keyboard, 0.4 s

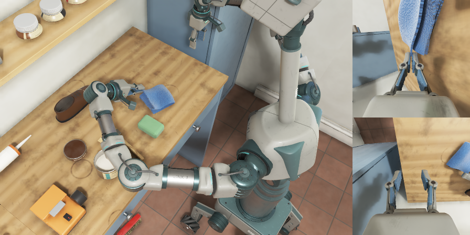R 132 895 984, 0 100 0, -58 0 -81, 50. L -90 1013 827, 64 53 55, -40 85 -35, 2. Camera 1052, 4 82 56, 100 -5 0

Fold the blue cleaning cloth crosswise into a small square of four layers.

L> d1 f1 w2 z10
